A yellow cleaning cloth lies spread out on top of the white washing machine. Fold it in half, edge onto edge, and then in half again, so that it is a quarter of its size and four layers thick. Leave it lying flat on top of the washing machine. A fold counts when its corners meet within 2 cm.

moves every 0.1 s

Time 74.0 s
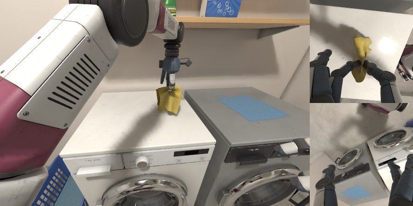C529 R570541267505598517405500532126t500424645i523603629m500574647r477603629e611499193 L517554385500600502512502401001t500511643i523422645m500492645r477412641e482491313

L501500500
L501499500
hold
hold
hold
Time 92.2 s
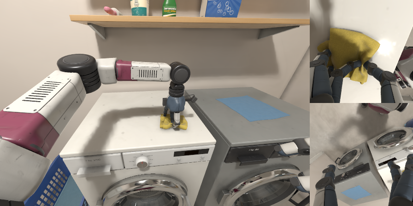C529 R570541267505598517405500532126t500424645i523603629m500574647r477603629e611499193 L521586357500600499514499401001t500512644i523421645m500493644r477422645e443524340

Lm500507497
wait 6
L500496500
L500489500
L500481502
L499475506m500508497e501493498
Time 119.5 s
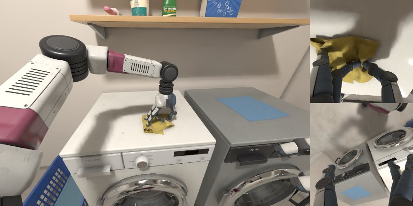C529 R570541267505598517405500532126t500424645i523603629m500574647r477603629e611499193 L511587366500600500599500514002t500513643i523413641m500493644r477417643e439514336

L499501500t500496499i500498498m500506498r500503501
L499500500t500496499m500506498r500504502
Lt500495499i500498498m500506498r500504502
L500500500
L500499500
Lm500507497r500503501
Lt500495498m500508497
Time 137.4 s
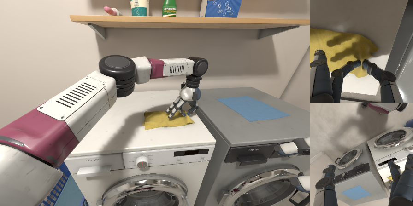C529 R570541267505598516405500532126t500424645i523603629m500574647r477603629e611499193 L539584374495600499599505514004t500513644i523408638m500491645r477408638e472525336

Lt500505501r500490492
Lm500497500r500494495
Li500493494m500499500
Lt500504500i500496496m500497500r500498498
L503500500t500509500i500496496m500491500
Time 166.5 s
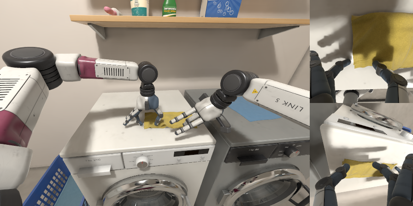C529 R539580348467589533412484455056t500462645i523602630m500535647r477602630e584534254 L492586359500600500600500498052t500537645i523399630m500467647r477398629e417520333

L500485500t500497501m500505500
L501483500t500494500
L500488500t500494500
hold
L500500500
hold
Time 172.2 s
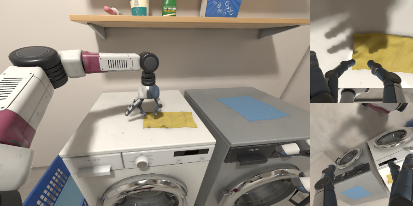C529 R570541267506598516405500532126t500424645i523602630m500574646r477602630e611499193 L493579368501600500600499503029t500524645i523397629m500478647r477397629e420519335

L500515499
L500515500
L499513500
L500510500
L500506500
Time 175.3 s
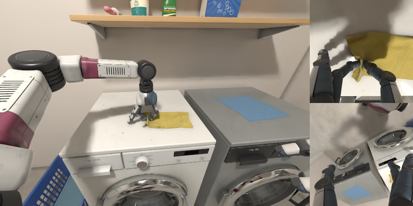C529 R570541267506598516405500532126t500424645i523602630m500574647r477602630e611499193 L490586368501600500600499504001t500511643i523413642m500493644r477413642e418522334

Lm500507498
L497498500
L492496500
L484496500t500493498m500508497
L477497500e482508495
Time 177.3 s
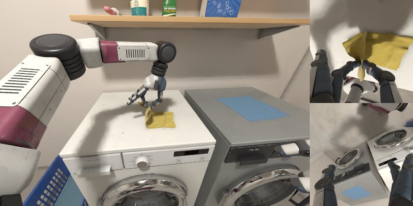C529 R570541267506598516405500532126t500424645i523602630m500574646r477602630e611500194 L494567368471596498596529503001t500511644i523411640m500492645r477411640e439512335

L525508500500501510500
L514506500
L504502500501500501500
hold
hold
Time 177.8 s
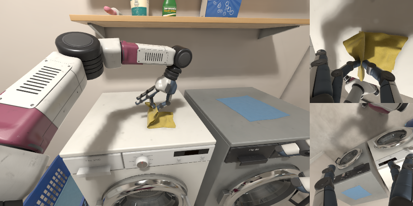C529 R570541267506598516405500532126t500424645i523602630m500574646r477602630e611500194 L501569368463593499593537503001t500511644i523411640m500492645r477411640e450512336

hold
hold
L500500500
L501500500
L504503501500500502500e511496498
L507506501499499505500e519496496
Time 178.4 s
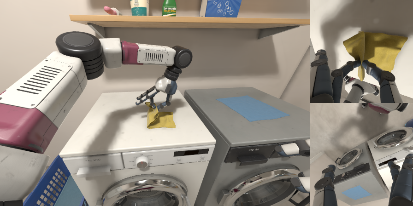C529 R570541267506599516405500532126t500424645i523602630m500574646r477602630e611500194 L501570368462592499592538503001t500511644i523411640m500492645r477411640e452511335

L512510500500498507500e530498496
L516515500500498508500e537502495
L517519501500498509500e542505493
L516519502499498509500e542509492
L513518501499498508500e538510492
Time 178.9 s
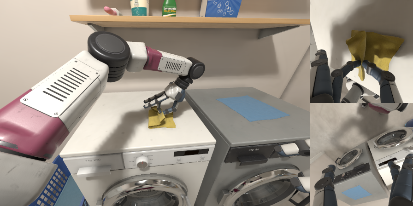C529 R570541267506598516405500532126t500424645i523602630m500574646r477602630e611500194 L509578369448586496585552506001t500511644i523411640m500492645r477411640e471513332

L510516500500499507500e531510493
L507512500e520506495
L503506500500500501500e510501496
L501503500500500500500
hold
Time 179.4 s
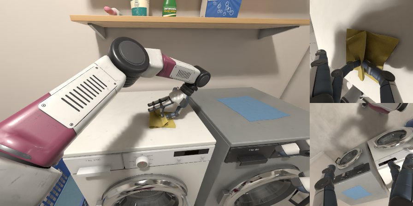C529 R570541267506598516405500532126t500424645i523602630m500574646r477602630e611500194 L512583368443582495582557507001t500511644i523411640m500492645r477411640e481515329

hold
hold
hold
hold
L498498500t500494498i500499499m500508497r500499499
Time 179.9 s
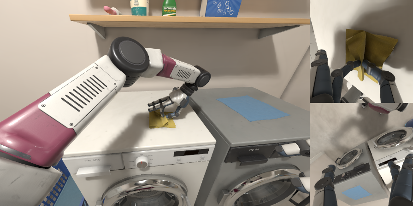C529 R570541267506599516405500532126t500424645i523602630m500574646r477602630e611500193 L512583368443582495582557507001t500511644i523411640m500492645r477411640e480515329

L495495499t500499499i500496497m500502499r500496497e497492498
L494493499t500511500i500488491m500489501r500488491e497489496
L494494499t500506501m500493502e497490497
L494495500500500498500t500514501i500490492m500484502r500490492
L494495500500500496500t500505501m500494501
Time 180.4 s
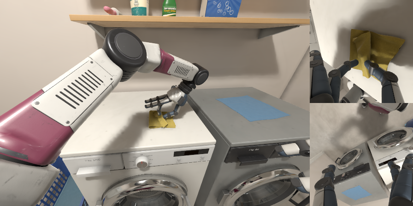C529 R570541267505599516405500532126t500424645i523602630m500574646r477602630e611500193 L509580368444583495582556507016t500518645i523402633m500484646r477402633e478511328

L495495500500500495500t500512500i500496496m500489500r500496496
L496496499501500496500t500516500m500484500r500496496
Lt500516500i500497498m500484500r500495495
L500500500500500499500
Li500496496
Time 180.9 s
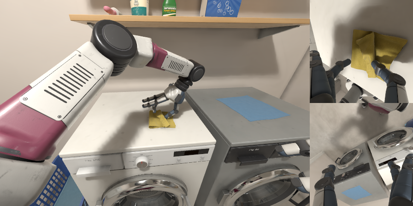C529 R570541267505599516405500532126t500424645i523602630m500574646r477602630e611500193 L507579368448586496585552507053t500536645i523401632m500465647r477402633e473507329

hold
hold
L500499501500500495500
L500499501501500488500i500499499
L499499501501500484500
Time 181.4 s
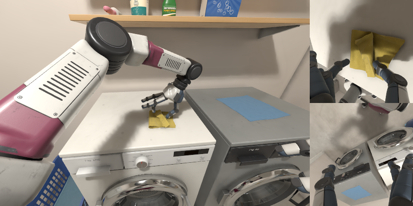C529 R570541267505599516405500532126t500424645i523602630m500574646r477602630e611500193 L507579368456589496589545507057t500538645i523398629m500463647r477402633e468505329

L499500501502500482500
L498502501502500481500
L497503501501500481500
L497503501501500481500e455503505
L497503500501500481500
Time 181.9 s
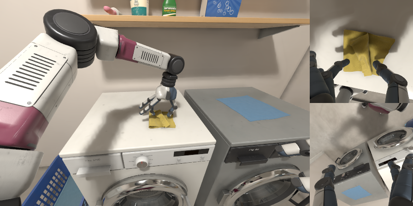C529 R570541267505599516405500532126t500424645i523602630m500574646r477602630e611500193 L507580369488599499599512508057t500538645i523398629m500463647r477402633e447503331

L497503500501500481500
L498504500501500482500
L500505500501500487500
L503505500
L505505501500500498500
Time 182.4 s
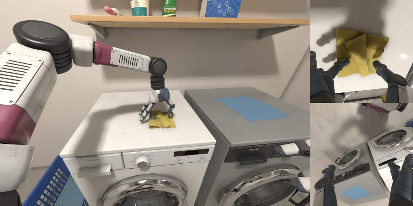C529 R570541267506599516405500532126t500424645i523602630m500574646r477602630e612500194 L508583369513599501599487508057t500538645i523398629m500463647r477402633e432507332

L507504502
L508503502
L509501501
L509500501
L507500502
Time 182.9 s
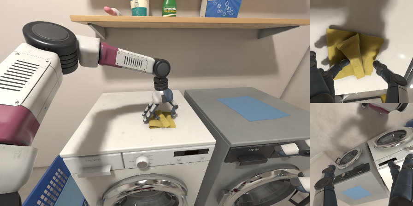C529 R570541267506598516405500532126t500424645i523602630m500574647r477602630e611500194 L512584370514599501599486508057t500538645i523398629m500463647r477402633e435507333

L504500501
hold
hold
hold
L500500501
L502500501
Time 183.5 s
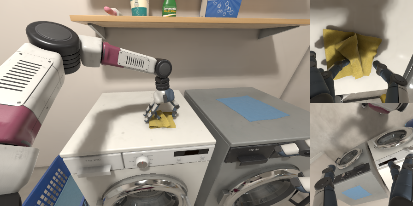C529 R570541267506599516405500532126t500424645i523602630m500574647r477602630e611500194 L513584370514599501599486508057t500538645i523398629m500463647r477402633e437507333

L504501501
L506501502
L507501502
L508500502
L508500502
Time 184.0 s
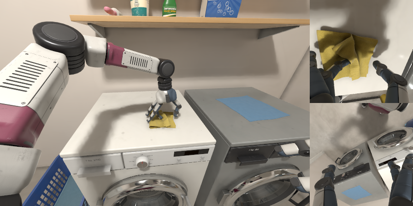C529 R570541267506599516405500532126t500424645i523602630m500574646r477602630e611500194 L516584371514599501599486508057t500538645i523398629m500463647r477402633e440507333

L507500502
L506500501
hold
hold
hold
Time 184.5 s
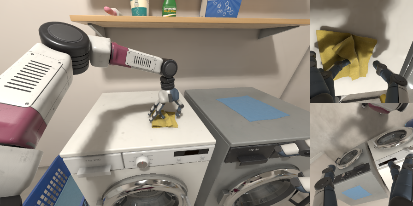C529 R570541267506599516405500532126t500424645i523602630m500574646r477602630e611500194 L519584372514599501599486508057t500538645i523398629m500463647r477402633e443507334

L494499500
L489498498e487501500
L485496498
L483494498500499501500t500496500m500504500
L480492497500498504500t500495500m500505500
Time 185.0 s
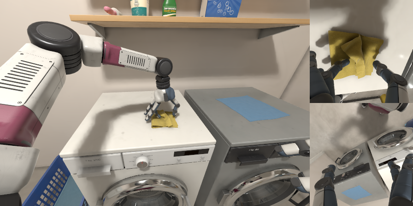C529 R570541267506599516405500532126t500424645i523602630m500574646r477602630e611500193 L513582371514599501599486509057t500538645i523398629m500463647r477402633e437507333

L478491497499496507500t500491500m500509500
L479493497499496509500t500488500m500512500
L483496497499497508500t500496499i500501501m500506499r500496496
L489499498499499505500t500497500i500499500m500503500r500495496
L494501499t500494500m500505500
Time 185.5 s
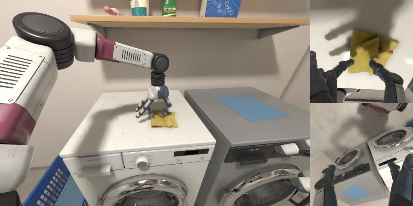C529 R570541267505599516405500532126t500424645i523602630m500574646r477602630e611500194 L503579369502600500599498514036t500529645i523398629m500474646r477402633e434503331

L497501500500500501500t500495500
Lt500495500m500505500
Li500501501m500503499
Lt500495499i500503503m500507498r500501500
L500502500t500499500i500501500m500500501r500499499
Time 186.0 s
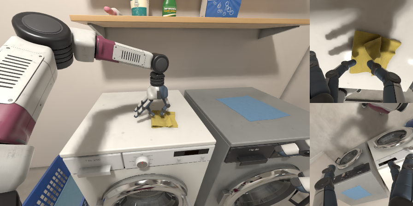C529 R570541267506599516405500532126t500424645i523602630m500574647r477602630e611500194 L502580369501600500599499514024t500523645i523397629m500481646r477399631e434503331

L502507500m500498501r500498498
L504513501i500499499m500497501r500497497e502507504
L503514501i500496496r500496496
L501512501i500496496
L500509500
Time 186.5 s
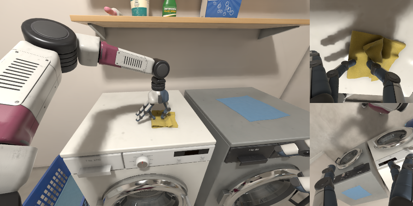C529 R570541267506599516405500532126t500424645i523602630m500574646r477602630e611500194 L503585370501600500599499514025t500522645i523400631m500479647r477400632e436506332

L500507500t500503500i500498498m500497500
L501505500
L502504500t500505500m500496500
L503504500t500507500m500494500
L504503501t500509501m500493501
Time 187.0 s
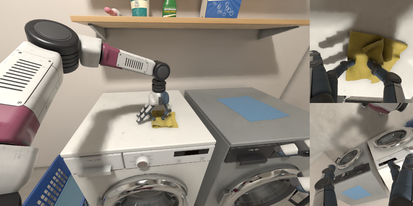C529 R570542267506599516405500532126t500424645i523602630m500574646r477602630e612500194 L504587370501600500599499514028t500523644i523401632m500477646r477400632e437506333

L503503501t500511501m500491501
L503503501t500512501m500490501
L503503500t500513501m500488502
L503503500t500512501m500487502
L503503501t500512501m500486502
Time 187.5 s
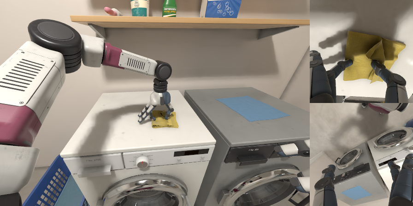C529 R570541267506599516405500532126t500424645i523602630m500574646r477602630e611500194 L506587370501600501599499514046t500535645i523401632m500471646r477400632e438506333

L502503501t500511500m500484501
L502503500t500509500m500484501
L502503500t500509499m500483500
L502503501m500485501
L502503501t500507499m500485500
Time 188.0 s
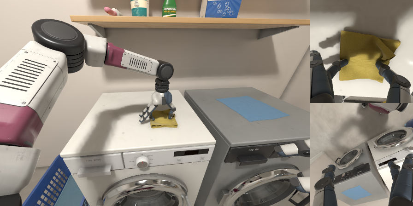C529 R570541267506599516405500532126t500424645i523602630m500574646r477602630e611500194 L507587370501600500599499514070t500546644i523401632m500458646r477400632e440506333

L502503500t500503500m500495501r500497497
L502503500t500499501i500496496m500503501r500496497
L502503500t500495501i500497497m500505501r500498498
L503503500t500494501i500496497m500508501
L504503501t500496500m500506500
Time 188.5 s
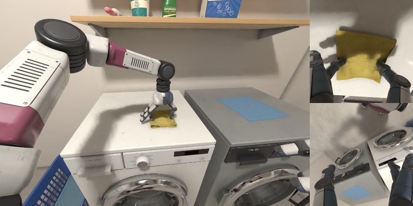C529 R570541267506598516405500532126t500424645i523602630m500574647r477602630e612500194 L509587370501600500599499514073t500546645i523401632m500455646r477399630e442506333

L503504501t500501500m500501500r500499499
L503504501t500505500m500496500
L503503501t500505500
L503503501t500509500m500493501
L503503500t500507500m500495501
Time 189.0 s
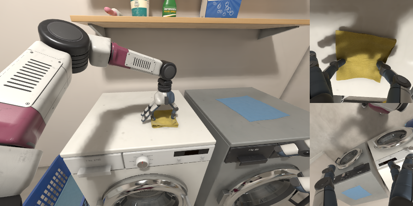C529 R570541267506599516405500532126t500424645i523602630m500574646r477602630e611500194 L510587371501600500599499514078t500548645i523397629m500452646r477398629e443506333

L503503500t500511500m500492501
L503504501t500508500
L502504501t500511499m500490500
L502503500t500505499m500492500
L501501500t500501500m500491500
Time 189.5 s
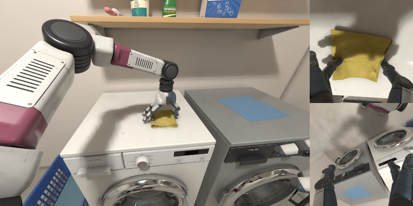C529 R570541267506599516405500532126t500424645i523602630m500574646r477602630e611500194 L512587371500600500599500514099t500560645i523397629m500443647r477398629e445506333

L500497500
L500491501t500498501m500497500
L500485500m500501500e496498499
L500483500t500499500m500505500
L500486500m500505500
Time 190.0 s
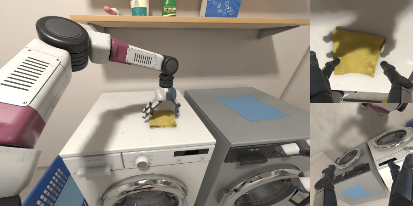C529 R570541267506599516405500532126t500424645i523602630m500574646r477602630e611500193 L512581370501600500599499514100t500558645i523397629m500440647r477398629e443505332

L500490500m500504500
hold
hold
hold
hold
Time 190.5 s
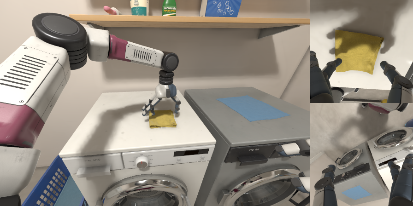C529 R570541267506599516405500532126t500424645i523602630m500574646r477602630e611500193 L512578370501600500599499514096t500557645i523397629m500444647r477398629e443503331

hold
L501499500500508500500t500494500m500508500
L502498500500515500500t500490500m500512500
L503498499500518500500t500490500m500512500
L503498499500518500500t500492500m500512500
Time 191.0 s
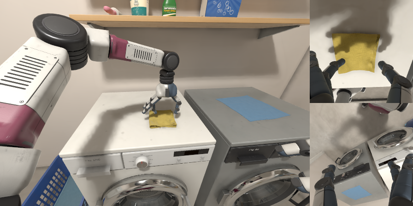C529 R570541267506598516405500532126t500424645i523602630m500574647r477602630e611500193 L512578370501600500600499496079t500550645i523397629m500453647r477398629e443504332

L503499499500519500500t500494500m500512500
L504500499500519500500t500495500m500512500e500506504
L504500498500518500500t500493500m500512500
L504500498500518500500t500492500m500512500
L504500499500518500500t500489500m500512500
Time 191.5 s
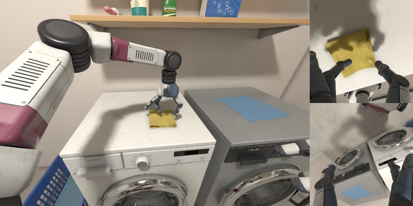C529 R570541267506598516405500532126t500424645i523602630m500574647r477602630e611500193 L514577369501600500593499463054t500542645i523397629m500470647r477398629e444506333

L504500499500518500500t500488500m500505500
L503501499500518500500t500488500m500505500
L503501498500518500500t500488500m500503500
L504501498500518500500t500499499m500504499
L504500498500519500500t500496499i500503503m500509498r500503502e501506503
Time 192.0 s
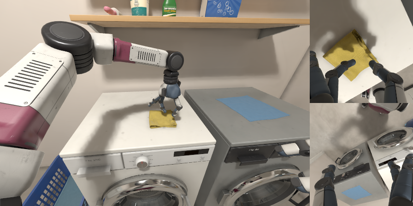C529 R570541267506598516405500532126t500424645i523602630m500574647r477602630e611500194 L516577369501600500575499434031t500528645i523397629m500479647r477398629e446507333

L504500499500519500500t500497500i500501500m500501500r500499500
L503501499500518500500t500495499i500501501m500503499r500500501
L504501499500518500500t500498500i500499499m500496501r500498499
L504501498500518500500m500499500
L504502499500518500500t500497500i500499499m500504499r500502501
